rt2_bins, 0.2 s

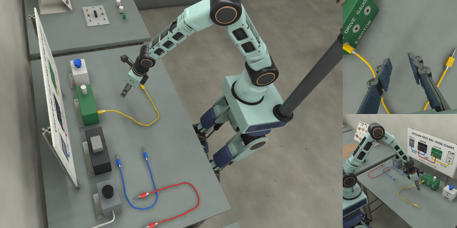R 550 -176 106, 29 -19 -94, -57 -82 -1, 39. Camera 641 589 1061, -24 -52 -82, -96 24 13

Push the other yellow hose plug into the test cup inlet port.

0 110 117 124 128 129 98 184
